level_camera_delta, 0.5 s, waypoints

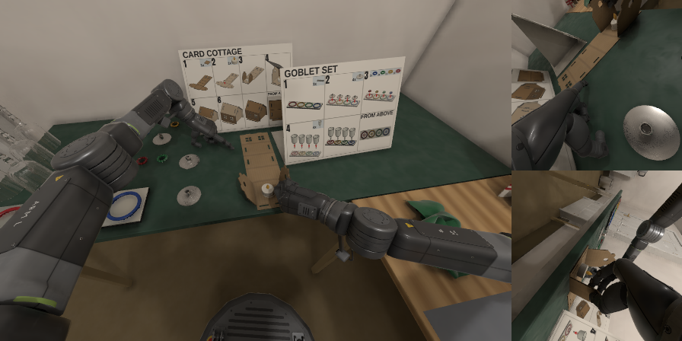R 84 412 288, -11 35 93, -99 0 -12, 0, tips 15 38 123, 27 50 124, 5 50 123, -10 42 56, -22 42 51. L -191 471 509, -10 99 0, -99 -10 4, 61, tips 16 -18 107, 26 -143 97, 6 -43 74, -10 -40 66, -22 -39 60. Base. Head 3 40. Camera 472, -1 77 64, 100 1 0

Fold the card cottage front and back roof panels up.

R489497505513500501500t502526488i493487494m500491495r500500500l501500500 L504501494500500500500t500500500i500500500m500500500r500500500l500500500 B500500500
